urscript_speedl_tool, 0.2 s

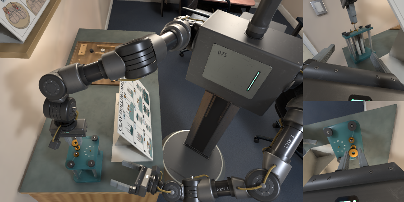R -239 716 378, 0 100 -1, -100 0 -6, 26. L -68 799 297, -95 0 30, 26 50 83, 110. Base. Camera 920, 5 77 64, 100 -7 0

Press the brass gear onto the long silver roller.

speedl(in_tool([0.001, 0.001, 0.003, 0.00, 0.00, 0.00]), a=5) # right
rq_move(252) # right
speedl(in_tool([0.000, 0.000, 0.000, 0.00, 0.00, 0.00]), a=5) # left
rq_move(0) # left
set_base([0.000, 0.000, 0.00])
